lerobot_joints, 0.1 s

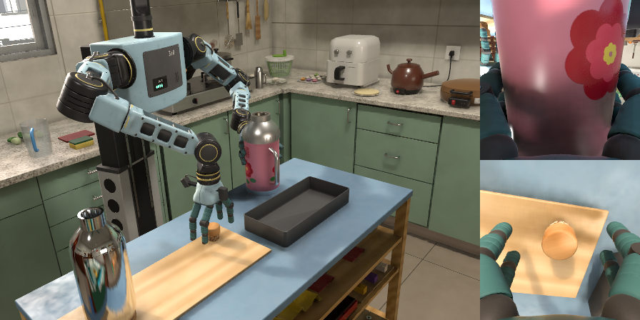R joints 94 60 -123 101 -94 61 138, 448 -312 46, 0 0 -100, 13 99 0, 101, tips 19 -59 132, 19 58 132, -19 57 132, -19 -58 132. L joints 23 54 -68 122 -34 -19 -11, 443 30 123, 67 -69 -26, 72 70 0, 106, tips 19 61 131, 19 -61 132, -19 -64 131, -19 63 131. Torso joints 792. Base. Camera 968 -1138 627, -43 82 -38, 90 44 -5
{"right_j1.pos": 94.4, "right_j2.pos": 60.5, "right_j3.pos": -123.1, "right_j4.pos": 100.8, "right_j5.pos": -93.6, "right_j6.pos": 60.9, "right_j7.pos": 137.9, "right_grip.pos": 90, "right_thumb_x.pos": 18.7, "right_thumb_y.pos": -58.9, "right_thumb_z.pos": 131.8, "right_index_x.pos": 18.6, "right_index_y.pos": 57.8, "right_index_z.pos": 131.6, "right_middle_x.pos": -18.6, "right_middle_y.pos": 57.1, "right_middle_z.pos": 132.0, "right_ring_x.pos": -18.6, "right_ring_y.pos": -57.5, "right_ring_z.pos": 131.9, "left_j1.pos": 22.6, "left_j2.pos": 54.0, "left_j3.pos": -68.1, "left_j4.pos": 122.0, "left_j5.pos": -34.1, "left_j6.pos": -19.3, "left_j7.pos": -11.4, "left_grip.pos": 95, "left_thumb_x.pos": 18.6, "left_thumb_y.pos": 61.0, "left_thumb_z.pos": 131.2, "left_index_x.pos": 18.6, "left_index_y.pos": -61.4, "left_index_z.pos": 131.6, "left_middle_x.pos": -18.6, "left_middle_y.pos": -64.4, "left_middle_z.pos": 130.5, "left_ring_x.pos": -18.6, "left_ring_y.pos": 62.9, "left_ring_z.pos": 130.7, "t1.pos": 792.2, "forward.pos": 0.0, "left.pos": 0.0, "turn_left.pos": 0.0}

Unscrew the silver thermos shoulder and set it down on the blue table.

{"right_j1.pos": 97.8, "right_j2.pos": 62.8, "right_j3.pos": -121.8, "right_j4.pos": 103.6, "right_j5.pos": -92.5, "right_j6.pos": 65.0, "right_j7.pos": 138.1, "right_grip.pos": 94, "right_thumb_x.pos": 18.3, "right_thumb_y.pos": -60.0, "right_thumb_z.pos": 131.0, "right_index_x.pos": 18.6, "right_index_y.pos": 60.5, "right_index_z.pos": 130.7, "right_middle_x.pos": -18.6, "right_middle_y.pos": 60.4, "right_middle_z.pos": 131.0, "right_ring_x.pos": -18.6, "right_ring_y.pos": -60.7, "right_ring_z.pos": 131.1, "left_j1.pos": 22.7, "left_j2.pos": 54.1, "left_j3.pos": -68.2, "left_j4.pos": 122.0, "left_j5.pos": -33.9, "left_j6.pos": -19.2, "left_j7.pos": -11.4, "left_grip.pos": 82, "left_thumb_x.pos": 18.6, "left_thumb_y.pos": 32.2, "left_thumb_z.pos": 134.2, "left_index_x.pos": 18.6, "left_index_y.pos": -21.3, "left_index_z.pos": 133.7, "left_middle_x.pos": -18.6, "left_middle_y.pos": -19.8, "left_middle_z.pos": 133.6, "left_ring_x.pos": -18.6, "left_ring_y.pos": 18.4, "left_ring_z.pos": 132.7, "t1.pos": 792.3, "forward.pos": 0.0, "left.pos": 0.0, "turn_left.pos": 0.0}
